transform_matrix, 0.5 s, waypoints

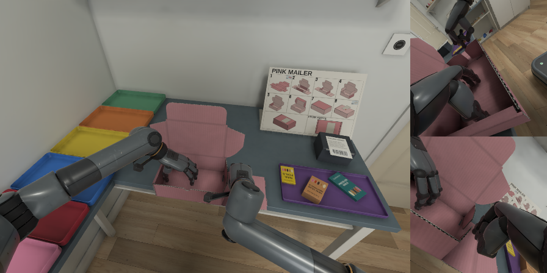R 538 -28 844, 29 0 -96, 96 -1 29, 0, tips 24 44 81, 24 47 124, 6 44 75, -13 40 67. L 555 173 798, 1 -1 -100, -10 100 -1, 80, tips 17 3 123, 28 -93 125, 6 -95 124, -17 -95 121. Base. Head 9 41. Camera 130 11 1402, 74 11 -66, 15 -99 0
right matrix: 0.013 0.958 0.287 0.538 1.000 -0.012 -0.003 -0.028 0.000 0.287 -0.958 0.844; gripper: 0.000; thumb: 0.024 0.044 0.081; index: 0.024 0.047 0.124; middle: 0.006 0.044 0.075; ring: -0.013 0.040 0.067
left matrix: -0.995 -0.098 0.013 0.555 -0.098 0.995 -0.008 0.173 -0.012 -0.009 -1.000 0.798; gripper: 0.080; thumb: 0.017 0.003 0.123; index: 0.028 -0.093 0.125; middle: 0.006 -0.095 0.124; ring: -0.017 -0.095 0.121
base: 0.000 0.000 0.000
head: 0.150 0.720

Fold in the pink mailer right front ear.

right matrix: 0.014 0.985 0.172 0.526 1.000 -0.013 -0.005 0.010 -0.003 0.172 -0.985 0.842; thumb: 0.023 0.045 0.081; index: 0.023 0.047 0.124
left matrix: -0.995 -0.096 -0.001 0.554 -0.096 0.995 0.009 0.174 0.000 0.009 -1.000 0.785; gripper: 0.077; thumb: 0.017 -0.001 0.124; index: 0.028 -0.094 0.125; middle: 0.006 -0.094 0.125
base: 0.000 0.000 0.001
head: 0.164 0.722
